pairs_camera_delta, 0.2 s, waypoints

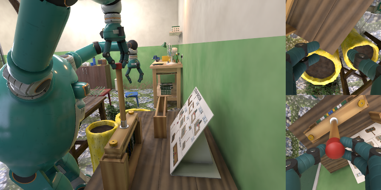R -98 -118 645, 6 96 28, 64 -25 73, 19, tips 0 -18 144, 12 18 146, -12 18 146. L -55 -99 1153, 6 96 27, -93 15 -34, 45, tips 0 32 145, 12 -31 147, -12 -31 147. Base. Camera 504, -6 -96 -28

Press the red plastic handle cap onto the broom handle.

R: position x=+0 y=+2 z=+1 grip=-15 thumb thumb_x=+0 thumb_y=+30 thumb_z=-16 index index_x=+0 index_y=-27 index_z=-13 middle middle_x=+0 middle_y=-27 middle_z=-13 | L: position x=+0 y=+0 z=+0 grip=+1 thumb thumb_x=+0 thumb_y=+0 thumb_z=+0 index index_x=+0 index_y=-1 index_z=+0 middle middle_x=+0 middle_y=+0 middle_z=+0 | base forward=+0 left=+0 turn_left=+0.0
